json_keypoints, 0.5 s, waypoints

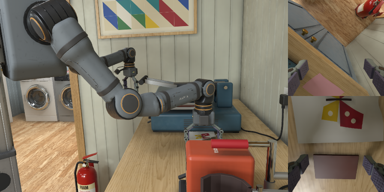R 550 -324 8, 0 1 -100, 70 -71 0, 104. L 640 307 130, 0 0 -100, 0 100 0, 106. Camera -133 -893 400, 57 79 -21, 80 -59 -5
{"right": {"points": [549.3, -325.1, 128.1, 506.1, -280.3, 8.3, 593.2, -368.4, 8.0]}, "left": {"points": [640.6, 307.0, 249.7, 640.3, 370.1, 129.8, 640.4, 244.1, 129.6]}}

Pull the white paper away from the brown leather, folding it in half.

{"right": {"points": [547.7, -335.6, 163.3, 525.8, -284.3, 48.2, 572.8, -358.5, 40.0]}, "left": {"points": [640.4, 307.4, 249.4, 640.2, 370.6, 129.5, 640.2, 244.6, 129.3]}}
